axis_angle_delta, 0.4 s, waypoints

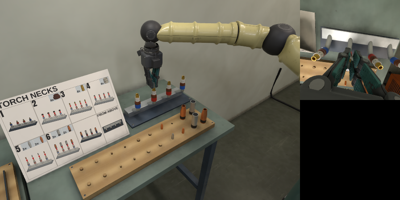R 838 48 150, 0 0 -100, -3 -100 0, 10. Camera 108 443 643, 72 -38 -58, -48 -88 -2

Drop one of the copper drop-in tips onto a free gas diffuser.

position: 0.0 0.1 0.0; rotation: -0.65 -0.76 -0.01 0.1; gripper: 2.8
